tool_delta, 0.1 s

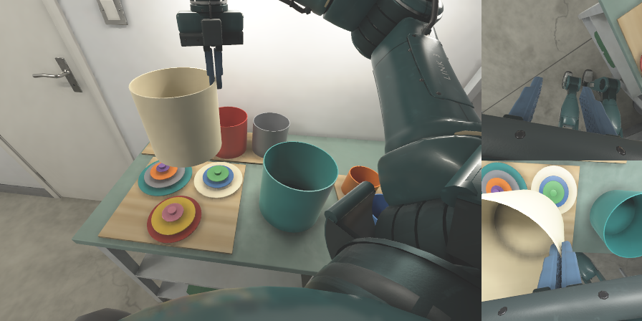R -54 154 420, 0 100 0, 99 0 15, 3. L -445 244 80, 0 100 0, 82 0 57, 50. Base. Head -35 42. Camera 528, 0 67 74, 100 0 0

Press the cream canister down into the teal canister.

R500500499501500500497 L500500500500500500500 B461475435
